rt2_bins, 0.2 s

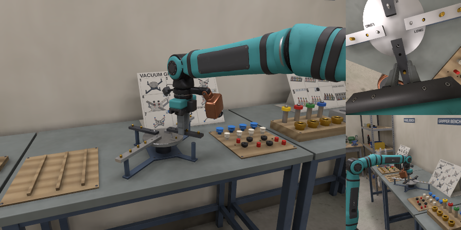R 691 166 104, 0 0 -100, 58 -81 0, 23. Camera -25 487 412, 89 -35 -30, -37 -93 -2

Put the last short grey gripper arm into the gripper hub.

0 128 128 127 128 128 128 253
